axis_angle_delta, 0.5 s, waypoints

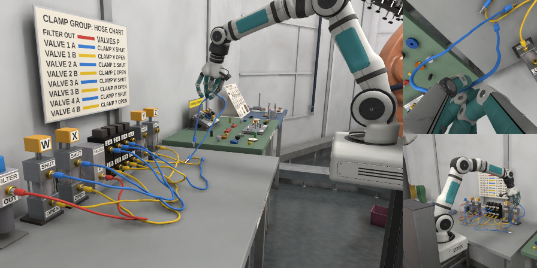R 674 -137 274, 28 -16 -95, 96 6 27, 16, tips 0 -10 149, -20 6 93, 17 23 147, -6 8 148, 12 4 124. Base. Camera 160 1069 393, 40 -89 -22, -91 -41 1

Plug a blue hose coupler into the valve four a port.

position: 0.0 0.0 0.0; rotation: 0.20 -0.38 0.90 0.5; gripper: 0.1; thumb: 0.0 0.5 -0.3; index: 0.0 0.0 0.1; middle: 0.0 0.0 0.0; ring: 0.3 -0.4 -0.2; little: 0.1 0.1 -0.2
base: 0.0 0.0 0.0
